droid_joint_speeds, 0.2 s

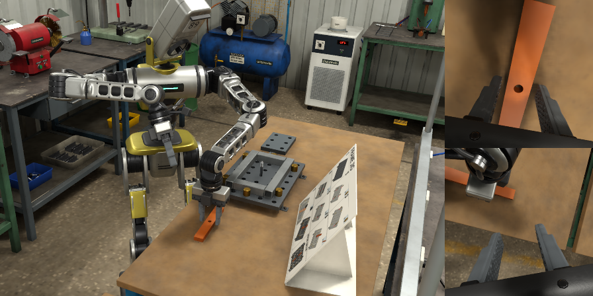R joints 110 31 -98 99 -92 69 -14, 522 -60 234, 43 20 -88, 90 -14 41, 42. L joints 85 11 -100 60 -89 78 13, 543 58 23, 0 0 -100, 60 80 0, 44. Torso joints 427. Base. Camera 1787 -296 915, -86 26 -44, 27 96 4

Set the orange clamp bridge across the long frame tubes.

[0.00, 0.00, 0.00, 0.00, 0.00, 0.00, 0.00, 0.62, -0.05, -0.03, -0.02, -0.07, -0.02, -0.04, -0.03, 0.60, 0.000, 0.000, 0.000, 0.00]
